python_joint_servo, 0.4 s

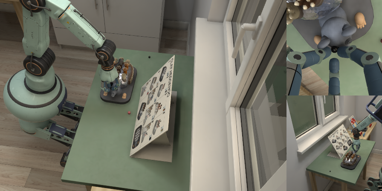R joints 8 -6 128 3 45 51, 325 -41 94, 0 0 -100, 48 -87 0, 12, tips 0 -14 147, 12 7 147, -12 7 146. Torso joints 85. Base. Camera 587 -961 1210, -6 62 -78, 99 13 2
arm.servo_j([0.135, -0.107, 2.229, 0.050, 0.794, 0.898])
arm.gripper.move(0.012)
arm.move_thumb(0.000, -0.014, 0.147)
arm.move_index(0.012, 0.007, 0.147)
arm.move_middle(-0.012, 0.007, 0.146)
torso.move(0.085)
base.move(0.000, 0.000, 0.000)

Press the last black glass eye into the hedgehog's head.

arm.servo_j([0.141, -0.155, 2.192, 0.048, 0.879, 0.897])
arm.gripper.move(0.014)
arm.move_thumb(0.000, -0.015, 0.147)
arm.move_index(0.013, 0.007, 0.147)
arm.move_middle(-0.012, 0.006, 0.146)
